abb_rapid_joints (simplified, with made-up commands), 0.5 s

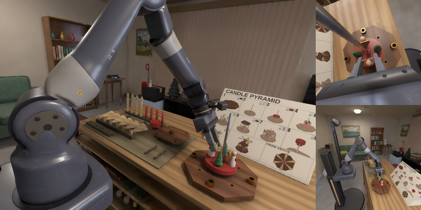R joints 18 42 90 -42 45 101, 489 -252 991, 1 -50 -87, -100 -2 0, 33. Torso joints 589. Base. Camera -52 -377 1287, 77 57 -30, 61 -79 7
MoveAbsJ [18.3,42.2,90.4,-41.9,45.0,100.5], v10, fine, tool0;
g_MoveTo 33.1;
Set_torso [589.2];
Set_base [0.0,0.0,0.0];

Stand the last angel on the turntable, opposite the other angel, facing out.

MoveAbsJ [18.3,43.2,90.5,-42.6,44.2,101.5], v20, fine, tool0;
g_MoveTo 29.1;
Set_base [0.1,0.2,0.0];
